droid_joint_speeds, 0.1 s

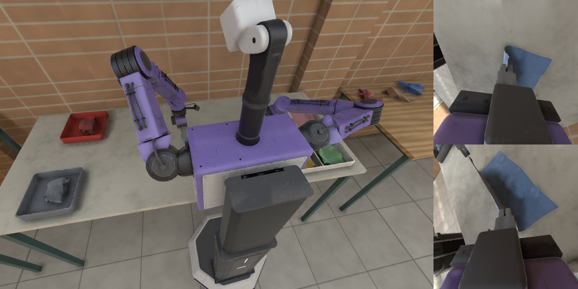R joints 116 81 42 128 -45 -40 -26, 400 -164 925, 14 75 -65, 83 -44 -33, 2. L joints 140 11 17 111 -3 -53 126, 413 162 911, -24 -8 -97, 97 -3 -24, 2. Torso joints 754. Base. Camera -306 190 1667, 63 -17 -76, -23 -97 3

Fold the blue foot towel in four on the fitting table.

[-0.01, -0.35, 0.03, -0.20, -0.22, 0.05, 0.86, 1.00, -0.32, -0.03, 0.03, -0.47, 0.19, -0.39, 0.01, 0.98, 0.000, 0.000, 0.000, 0.00]
